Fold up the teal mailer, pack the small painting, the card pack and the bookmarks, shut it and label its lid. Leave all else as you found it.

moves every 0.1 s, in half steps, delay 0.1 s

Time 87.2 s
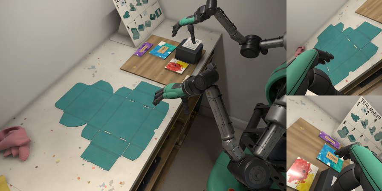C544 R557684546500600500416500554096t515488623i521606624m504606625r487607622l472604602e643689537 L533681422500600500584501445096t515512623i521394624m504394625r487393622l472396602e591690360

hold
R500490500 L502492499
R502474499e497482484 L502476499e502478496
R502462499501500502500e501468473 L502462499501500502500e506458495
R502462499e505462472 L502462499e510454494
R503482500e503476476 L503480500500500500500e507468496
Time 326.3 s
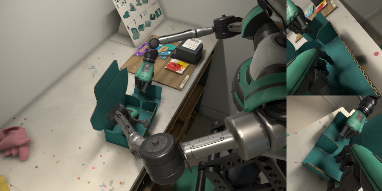C544 R510714475498600494468493406029t516515607i517573607m506544574r490540566l478539559e595650514 L494723427499600501465501406044t513493623i515412624m506457574r490460566l479461560e515639337

R497508508i501495500 Lt498508500
R497508508i501495500 Li501499501
R497508508i500495500
R497508505i500495500
Ri500495500 Lt498506500
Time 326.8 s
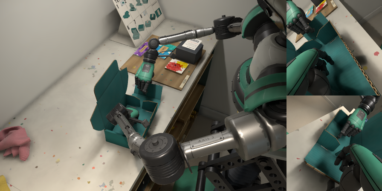C544 R510716478498600494468493406024t516515607i518564608m506544574r490540566l478539559e595650514 L494723427499600501465501406047t513496623i515411624m506457574r490460566l479461560e515639337

Ri501495500
R496502501i501495500 Lt498505500
Ri501495500
Ri500495500
R496502501i500495500
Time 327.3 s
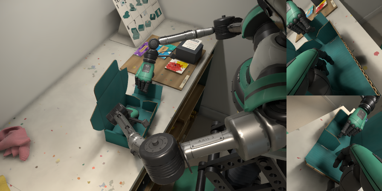C544 R510716478498600494468493406020t516515607i519556608m506544574r490540566l478539559e595650514 L494723427499600501465500406048t512497624i515411624m506457574r490460566l479461560e515639337

Ri500495500 Lt498503499
Rt500502500i500499499
Rt500507500i501496497m500500498r500500498l501500499 Li501499501
Rt501512498i502492494m500500497r500500497l501500497 Lt499502500
Rt501515496i502489492m500500497r500500497
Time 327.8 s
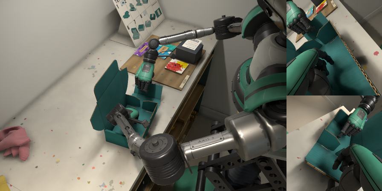C544 R510716478498600494468493406014t516519608i520552606m506544573r490540565l479539559e595650514 L494723426499600501465501406049t512497623i515410624m506457574r490460566l479461560e515640337

Ri501492495m500500497r500500497l501500497 Lt499501500i501500500
Rt502514495i502489496m500500497r500500497
Rt502513495m500500497r500500497l500500498
Rt502513494i502490495m500500497r500500497l500500498 Lt499500501
Rt502513492i503489492m500500497l500500498
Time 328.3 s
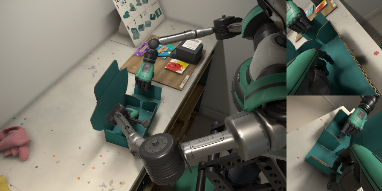C544 R510716478498600494468493406000t517531608i520545605m506544568r490540560l479539554e595650514 L494723426499600501465500406049t512497623i515410624m506457574r490460566l479461560e515639337

Rt502512491i503488491m500500497r500501497l500501498
Rt501512490m500500497 Lt499500500
R496498498 Lt499499500
R493480492i503488490m500501498r499501499l500501499
R491462487e498482510 Li500501501
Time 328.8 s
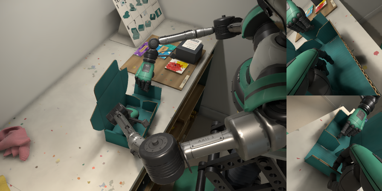C544 R510715477498600494468493406000t517532608i520546605m506544564r490541557l479540552e595650514 L494723426499600500465500406048t512497624i515410624m506457574r490460566l479461560e515639337

R490454482
R489456478t501510491r500502499l500501499
R487460472 Li500502501
R484464466 Lt499498500
R482472460
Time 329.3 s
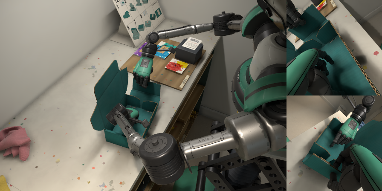C544 R507704471498600494468493406000t517533608i520546606m506545563r490543556l478542551e593647516 L494723426499600501465500406048t512497624i515410624m506457574r490460566l479461560e515639337

R482480457
R481486453t501510492i503486489
R482494455
R487500472
R494506490i504485487 Lt499497500i501503501
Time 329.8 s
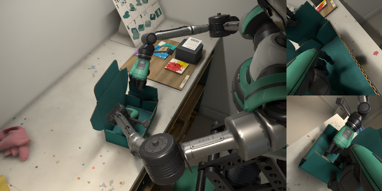C544 R504699460498600494468494406000t517532608i520547607m506545563r490543556l478542551e588648513 L494723426499600501465500406048t512497623i515410624m506457574r490460566l479461560e515639337

hold
Lt500497500
R497510503t501507495i503489491
R501508510t500502499i501496498
R503506519t500499500i500500501
R504504523t500498500i500501501 Li501504502
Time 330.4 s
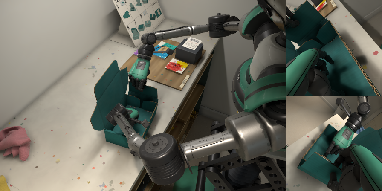C544 R504698460498600494467494406000t517532609i520547607m506545563r490543556l478542551e588648513 L494723426499600501465500406048t512496623i515409624m506457574r490460566l479461560e515639337

R504500526t500498499i500502500 Li501505502
R508494540t500497499i499503500
R513490555497500500500t500494500i499508500m500500502r500499502l500499501 Li501505501
R517486569490500503500t500490500i498517500r500497503l500498504
R522486578481500506500t499488499i497520500m500499507r500497505l501497504e546480523 Li501506500
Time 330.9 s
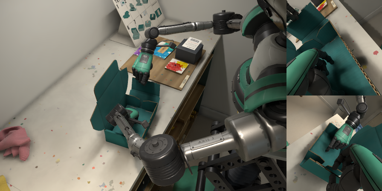C544 R507697471497600492468492406009t517526608i519554608m506545564r490542557l478541551e593646516 L494723426499600502465501406047t513496623i515409625m506457574r490460566l479461560e515640337

R526490583472500508500t497487505i497520500m500500506r500499506l501499505e547482521
R525492584465500509500t498490507i498514501m500500506
R525492584464500510500t500495504i499508501m500500505r500499503l501500503
R523492576468500509500t501500499r500500502l500500502 Li501506500
R512496545481500506500t501502496r500500502l500500502 Lt499496500i500507500
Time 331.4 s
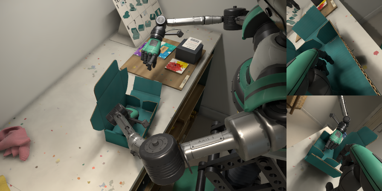C544 R515692492487593465470463412036t515511613i516579609m506544573r490540564l479539558e605643520 L494723426499600501465501406048t513496623i515410624m506457574r490460566l479461560e515639337

Rt500503495
Rr500500501 Lt500496501
Li501507501
Lt500495501
hold
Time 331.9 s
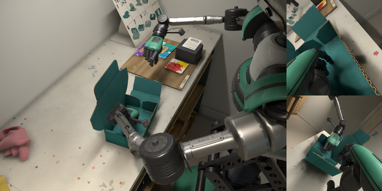C544 R517692495486591460471458414033t515514608i516579609m506544574r490540566l478539559e606643520 L494723426499600500465500406048t512497624i515410623m506457574r490460566l479461560e515639337

Rt501500502i500501503 Lt500494500
Rt502495508i499508510 Li501507502
Rt502487514i499517514
Rt501479513i500521511 Lt500494500
Rt498480506i501516504 Lt500494500
Rt499488501 Lt500493500i501508501
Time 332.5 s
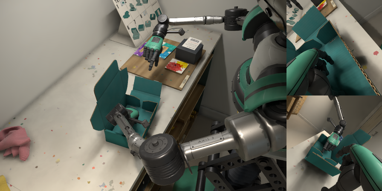C544 R517692495486591460471458414062t517496624i515602624m506544574r490540566l478539559e606643520 L494723426499600501465501406048t512496623i515410624m506457574r490460566l479461560e515639337

Rt498495499
hold
Rt499502500 Lt502493500i501508500
R494508500496500501500t500508502i500494502 L501522492t503495496i501509491
R495516497490500503500t500513502i500489502 L501504489t503491489i501511485
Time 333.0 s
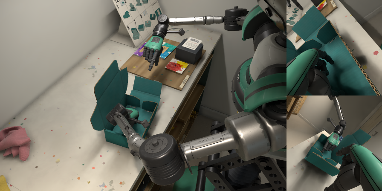C544 R517692495485591460471458414071t515489623i515605624m506544574r490540566l478539559e606643520 L494723426499600501465500406048t512496623i515409624m506457574r490460566l479461560e515639337

R496520495487500503500t500513501i500488501 L498498486t504491486i500505493
R498518494485500505500i500489500 L493498482t501497492i500501493
R499516493485500505500i500490500 L497512481t500500499i500501498
R499520490485500505500i500489500 L499524490t500492500i501510495m500500498r500499498l500499498
R499538493485500505500t500501498i500491500 L499522498t500499498i499500500m499500500r500499500l500499500
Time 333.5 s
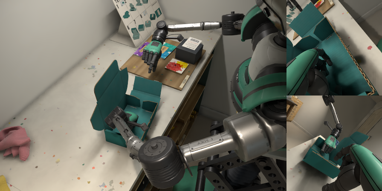C544 R515697493481583448473444421045t515505625i515584626m506544574r490540566l478539559e604649517 L493726422499600498465498406030t515485612i516423609m506456574r490460566l479461560e516640335

R499566496487500503500t500507499i500497499 Lt500495498i500503499m500500499r500500499l500500499
R495572488487500503500t500502500i500499500 Lt500502498i499495500m500500501r500500501l500500501
R491558474488500505500t500509500i500489499m500500499r500500499l501500499 Lt500502498
R486532459490500503500t500502500i500499500m500499500r500500501l501500500e479520479 Lt500503499i499494501
R483504449491500502500t500504500r500500501
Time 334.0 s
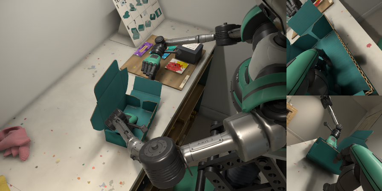C544 R513711486478575438476434429032t515512625i515574625m506544574r490540565l479539559e597658509 L493727422499600499465498406030t515485608i516424608m506457574r491460566l478461560e516641335

R482488445494500502500t500502500m500500501l500500501 Lt500500501i499494502
R480486443494500502500
R479486442494500502500i499502500 Li499494502
R479486442494500502500
R480488443494500502500
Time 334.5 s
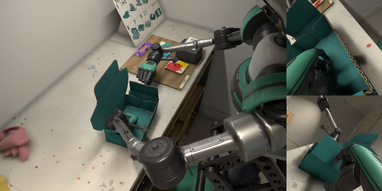C544 R508707471477571434477430433033t515514625i515579625m506544575r490540566l479539560e596661506 L493727422499600499465499406031t515485608i516421608m506456574r490460566l478461560e516641335

R481492447e492506491 Lt501501500i499495502
R482496452500500500500e492502494
R484498453504500499500
R488500458512500495500
R489500465520502493500 Li499495502
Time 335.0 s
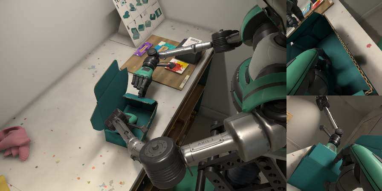C544 R503706458478573435477432431033t515514625i514580625m506544575r490540567l479539560e594662505 L493727422499600499465499406032t516486608i516421608m506456574r490460566l478461560e516641335

R492502475529500491500
R494504484533500490500i501501501 Li499495503
R495506488535500489500
R495506488535500489500t500502500i501498500
R496504493525500492500t500507499i500492499m500500499r500500498l500500499
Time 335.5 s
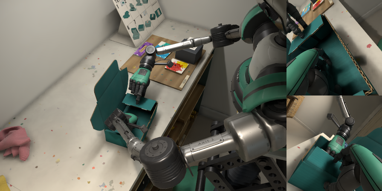C544 R502708454487591460471458414034t515513625i515580626m506544575r490540567l479539560e592656509 L493727422499600499465499406032t516486609i515421609m506456574r490460566l478461560e516641335

R499502496510500497500t500508499i500492499m500500497r500500497l500500497 Lt499500500
R499502498t500509499r500500497
Ri501495499m500500497r500500497l500500497
R499500498500500500500m500500497r500500497
Rt500506500i500498500m500500497r500500497l501501498 Li499495502
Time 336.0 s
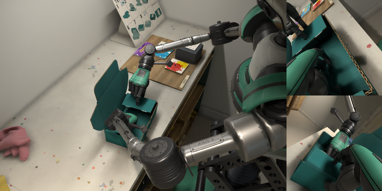C544 R502708454488593465470463412030t515514624i515575625m506544570r490540562l478539556e591655510 L493727422499600499465499406032t515486608i515421609m506456574r490460566l478461560e516641335

Rt500504500i500500501m500500497r500501498 Li499494503
Rt500508499i500497500m500500499 L500504500t500506508i499487511
Rt501510499i501495499m500500501r500501501l500500501 L501498502t500509513i500485515
Ri501494499 L503496503i500487513
Rt501510499m500500502r500500502 L503504503i500484507
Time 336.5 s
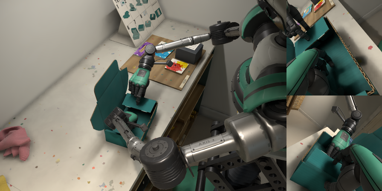C544 R502708454488593465470463412030t515514624i515573625m506544569r490541561l479540555e591655510 L493724422499600500465500406038t515493619i516423621m506456574r490460566l478461560e516640335

R497504500506500498500i500496500l500499501e495490507 L504514505t498500501i499482502
R498506501516502494500 L504522505t499500500i499480500e498500513
R501508502523502493500 L504528502i498478499
R501510502526502491500 L504534502t499500500i498476499
R500512500528500489500t502508500i501494499 L503536500t499500500i497474498
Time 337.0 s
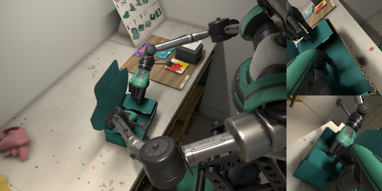C544 R502710455492598480467479408024t514519624i515572625m506544570r490541562l479539556e588651511 L493723423499600501465501406039t514494621i517423623m506456574r490460566l478461560e516639335

R499512498531500487500t502506500i501493499 Li497471497
R496514495534500487500t502506500i501493499 Lt502501500i497469497
R495516497534500487500t501506499 Lt501501500i497469496
R496512498526500491500t501508499m500500499r500500499 L506532500t502501500i498477496
Rt500509498i500495499m500500498r500500498l500501498 Lt500499500i500505500
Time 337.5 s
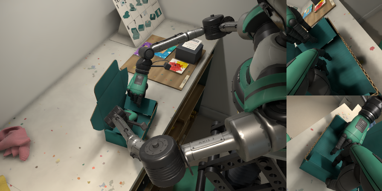C544 R503712455503600509466509406017t515523624i516566624m506544570r490541562l479539556e580647510 L493724423498600498465497406057t514496621i513391619m506456574r490460566l478461560e515639336

R497504500503500497500t500508499i500495499m500500497r500500497l501501498 L505528496i501518503
Rt500505500i500497500m500500497l501501498 Lt501497500i502522504
R496502498t500502500i500500501r499501498l500501498 Lt501494499i502524503
Rt500501500i500501501l500500499 Lt499492499i503525503
R497504503t501506499i501497499 Lt499490499i503526502
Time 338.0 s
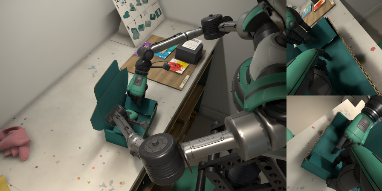C544 R503712455504599510466511407017t515523624i516566625m506544566r490541559l479541553e580647509 L493724424498600499465498406055t515498621i513399620m506456574r490460566l478461560e515639336

R499506508497500500500t501508499i501495499m500501499r500501499l500500499 Lt500490499i503526501
R500508513494500502500t501509498i501493498m500501498r500501498 Lt502491499i503526501
R502508514493500504500m500501498l500501498 Lt498492499i503524501
R502508511485498505500t500506499i500493498m500500498r500501498 Li503522500
R501508510474498506500 Lt499498500i504522500
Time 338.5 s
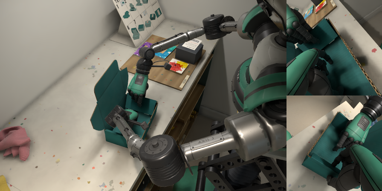C544 R504713457501600505466505406011t515530623i516565625m506545564r490542557l478541552e582648510 L493724425499600502465501406039t514487620i514410622m506456574r490460566l478461560e515640336

R501508510467500510500m500500499
R502506511465502511500i501492499 Lt498501500
R500506513467500510500 Lt498502500
R499506511467500510500t500503500i502491498 Lt498503500
R499510508475502508500e516516497
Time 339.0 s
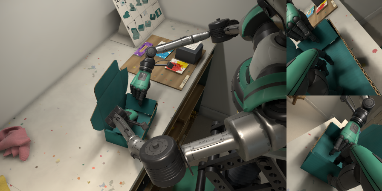C544 R504714458491596473468471410009t515531623i515565625m507545563r490543556l478542551e591654510 L493724425500600503465502406037t512487619i515414622m506456574r490460566l478461560e516640335

R500516506i501490497 Lt499503500
R498522504498500501500 Li502517500
R498528504 Li502516501
R500530506t501505498i501493498
R500530506 Lt501503502i503516501
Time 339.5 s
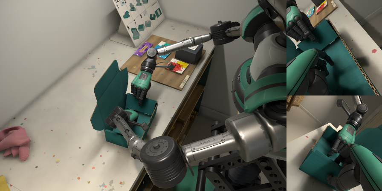C544 R504715457487594468469466411010t515530624i515563625m506546561r490543556l478542551e592655510 L494724425499600503465502406040t511490619i514414623m506456574r490460566l478461560e516640335

Lt502504502i503515500
Lt501503501
Lt501504501
R500530506506500495500 Lt501505501i504513500
R498532504518500490500
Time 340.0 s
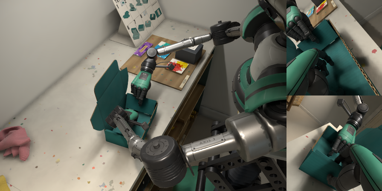C544 R504715457487594469469466411010t516531623i516563625m506546561r490543556l478542551e592655510 L494724425499600502465502406041t512491621i514414623m506456574r490460566l478461560e516640335

R498534501524502488500 Lt501506501i503512500
R497534500525502486500 Lt501506500i503512500
R497536500527500485500 Li503511500
R497536500527500485500 Lt501506499
R500532503509500492500t500504500i500498500 Li503510500
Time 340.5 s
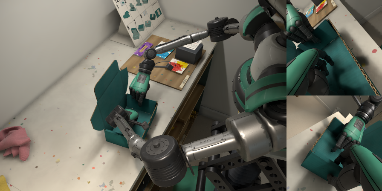C544 R503716457495599491467490406006t516532623i516559623m507545558r490543556l478542551e587651511 L494724425499600502466501406043t513494621i515414623m506456574r490460566l478461560e515640336

R501526507484500500500 Lt500503499i503510500
R501528507489500499500t500505499 Lt499500499i503510500
R500532503512500492500t500506499 Lt498499499i503510500
R498534501519500489500i500497499e478492493 Lt497497499
Rt500507499i500497499 Lt497495499i503510501
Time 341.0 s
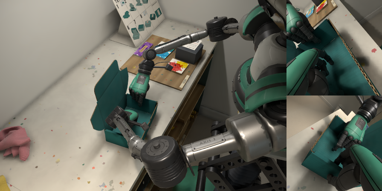C544 R503716457497600496467495406006t516531624i516558624m507545558r490543556l478542551e585649511 L493724424499600502466502406045t512494619i515412622m506456574r490460566l478461560e516640335

Lt498495499
Lt499495499
Lt504502502
R500524506497500497500t501514496i501492497m500500506r500500501 Lt505504502
R501518507493500498500t502522492i503484493 Lt505505502i503510502
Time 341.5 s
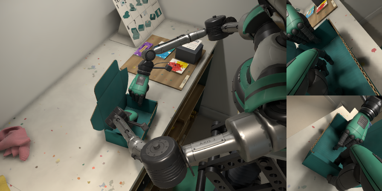C544 R503717457497600497467496406005t516532624i516557623m507545558r490543556l478542551e585649511 L493724424499600503466502406040t511490620i515412622m506456574r490460566l478461560e516640335

R501510507492500499500t502523491i503483493m500500505 Lt501506502
R501504507492500499500t502524491i503483493r500500499 Lt501506502
R501504507492500499500i503482492 Lt501506501
R500504506492502499500t502524491i503482492 Lt501507501i502508501
R500510506t502525490m500499502 Lt501508500
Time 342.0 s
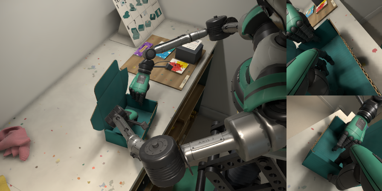C544 R504716457495599491467490406002t515533624i516555623m507546561r490543556l478542551e586650511 L493724425499600502465501406041t513491621i516413623m506456574r490460566l478461560e515639335

R498518504499500498500t503525490 Li501507501
R498524504502500496500
R500532506503500495500 Lt500504499i501507500
R501536504506500492500 Lt501502499
R501540504511500491500 Lt501501499
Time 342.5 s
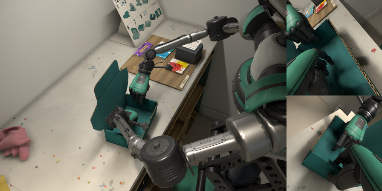C544 R503716457495600493467492406002t516533624i518553623m507546560r490543556l478542551e586650511 L493724424499600502465501406046t512495621i515412622m506456574r490460566l478461560e516640336

R501540504511500491500 Lt501499499
R501540504 Lt500498499
Lt499496499
Lt498495500
Lt500499501i503508502
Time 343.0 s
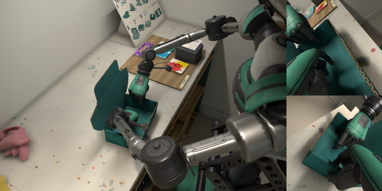C544 R503717457497600499466498406001t516533624i518553623m507545558r490543556l478542551e584649511 L494724424499600503466502406043t511492619i514412622m506456574r490460566l478461560e516640335

R502532506498500494500t502529488i502480490
R502520506t503530487 Lt501502502
R501512507496500495500i503479489 Lt502503501i504508501
R501502507 Lt501504501
R501500507 Lt501504501i503507501
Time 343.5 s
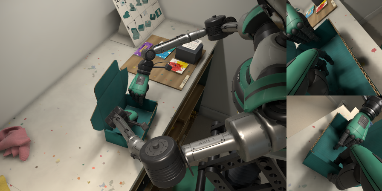C544 R504716458498600498467498406000t515535624i517553623m507546560r490543556l478542551e585649511 L493724424499600502466502406042t513492621i516412622m506456574r490460566l478461560e516640335

R501502510 Lt501503500i502507501
R501502510
Rt503527488i504477488
Li501507501
Lt500502500
hold
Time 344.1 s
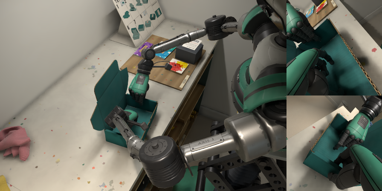C544 R504716458499600498467497406000t515536624i518554624m507546561r490543556l478542551e585649511 L493724424499600502465502406042t513492620i516412622m506456574r490460566l478461560e516640335

R499508508 Lt499501499
R499514508 Lt498501499i501506501
R499520508 Lt498500499
R501526510500500497500 Lt501500500i501507501
R501532510502500496500 Lt503502502
R502536509t503528487i503479488 Lt501502502
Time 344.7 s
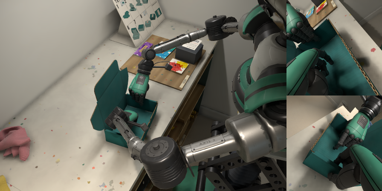C544 R504716458498600498467497406000t515535624i518553623m507546560r490543556l478542551e585649511 L493724424499600503465502406043t511492619i514411622m506456574r490460566l478461560e516640335

R502540509502502496500 Lt501502502
R502544509503500495500 Lt502504501
R502546509
Lt503505501
Li503507501
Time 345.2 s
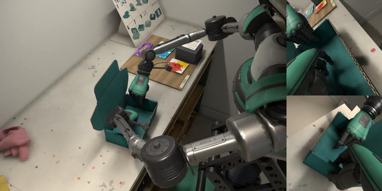C544 R503717458498600501467500406000t516534624i517552623m507545559r490543556l478542551e584649510 L494724424498600502465501406042t511492621i514412622m506456574r490460566l478461560e516640336

Lt503505500
Rt503525490i503483492m500500502l501500500 Lt503505500
Rt498487500i500499500m500500501 Lt503504499
Rt499485500i501500500 Lt503503499
Rt499484500 Lt502502500i503507502
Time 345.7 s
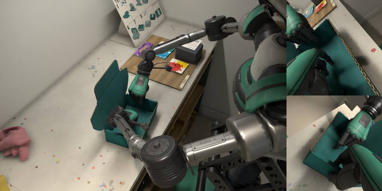C544 R503717457498600501467500406004t515529624i517552623m507545557r490543556l478542551e583649510 L493724424499600502465501406044t513494621i515412622m506456574r490460566l478461560e516640335

Rt499488499i500501500 Lt501501500
Rt499499500 Lt501500500
Rt500504500m500501503 Lt500500499
Rt500506501 Lt499499499
Lt498498500i503509501
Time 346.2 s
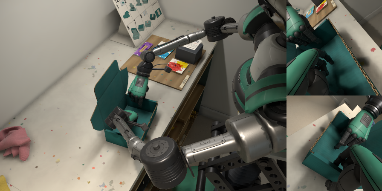C544 R503718457498600501467500406015t514519623i517553623m507545556r490543556l479542551e583650510 L493724424499600503465502406044t513493620i515410623m506456574r490460566l478461560e516640335

Rt500502500 Lt501501501
Lt500502502
Rm500500502
Lt500503501i502510500
Lt500504501
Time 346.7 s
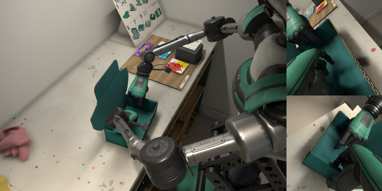C544 R503718456498600501467501406011t514523624i517553623m507545555r490543556l479542551e583650510 L493724424499600502466501406043t513492621i515411623m506456574r490460566l478461560e516640335

R506534519499502496500
R507538520500502494500
Rm500500502 Lt501503500
hold
Lt501503499
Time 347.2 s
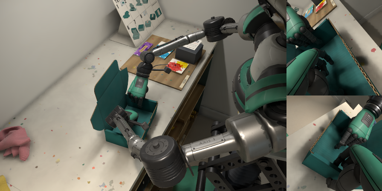C544 R503718456499600503467502406011t514523624i517553623m507544554r490543556l479542551e583650509 L493724424498600501466501406043t512492621i515411622m506456574r490460566l478461560e515639336

hold
Rt500502501i499503501m500500505r500499503l501499502 Lt500503500
R507528520t501498501i498520503m499500521r500498507l501498506 Lt500502500
R506518519t501494501i498523503m498500524r500498507l500498506e508498506 Lt499500500
R505512515495502497500i499517501m498502524r500499507l500499504e507496508 Lt499499500i503510502
